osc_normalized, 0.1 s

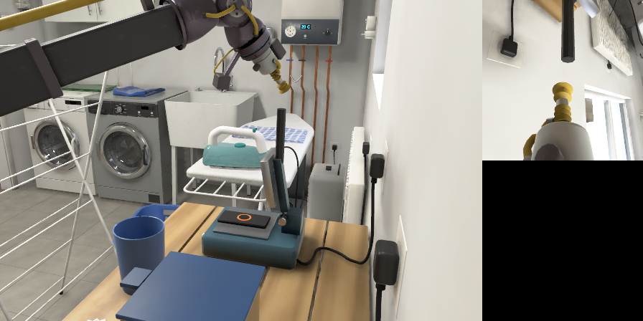R 696 -653 353, 45 -45 -77, 56 82 -16, 40. Camera -76 -790 467, 91 26 -32, 28 -96 0

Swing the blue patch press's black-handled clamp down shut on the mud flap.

[0.001, -0.055, -0.079, -0.010, 0.000, -0.015, -1.00]
